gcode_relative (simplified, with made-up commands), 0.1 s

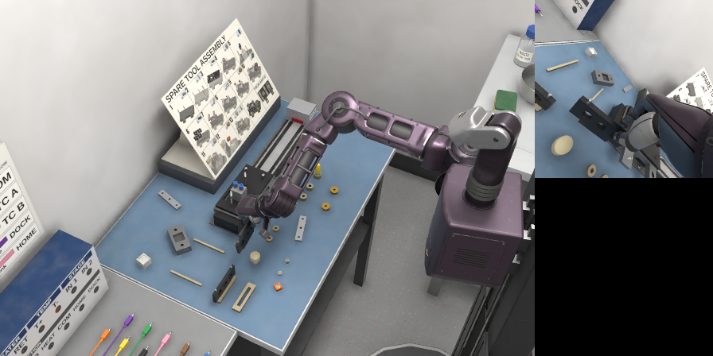R 572 -121 969, -1 -18 -98, 96 -28 4, 0, tips 13 32 104, 14 46 106, 5 38 53, -9 35 47, -18 35 43. Base. Camera 265 920 2391, 16 -64 -75, -98 -22 -2

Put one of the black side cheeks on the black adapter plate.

G91 G1 X4.2 Y-22.2 Z4.8
